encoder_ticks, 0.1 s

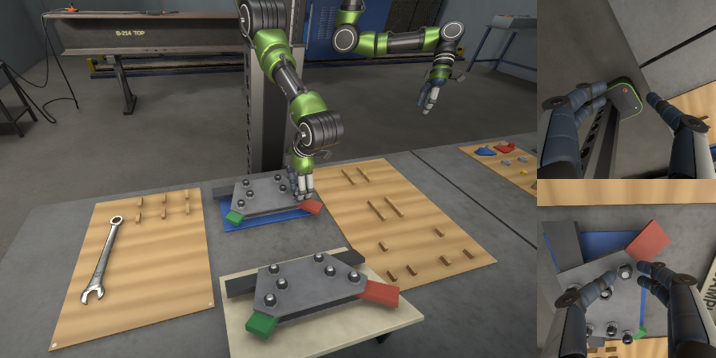R joints -9 35 35 4 -106 5, 566 -139 57, 4 1 -100, 100 6 4, 28, tips 0 -23 145, 12 22 147, -12 22 146. L joints 52 -6 108 40 -97 101, 349 452 164, -1 0 -100, 83 -56 0, 55, tips 0 37 146, 12 -35 146, -12 -36 146. Torso joints 843. Base. Camera 1048 -388 537, -73 25 -63, 29 96 4
1950,2442,2442,2089,837,2104,28,0,-23,145,12,22,147,-12,22,146,2643,1982,3279,2505,939,3192,55,0,37,146,12,-35,146,-12,-36,146,843,0,0,2048

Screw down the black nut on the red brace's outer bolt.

1901,2419,2483,1855,854,1748,28,0,-23,145,12,22,147,-12,22,147,2644,1982,3279,2505,938,3192,55,0,37,146,12,-35,146,-12,-36,146,843,0,0,2048
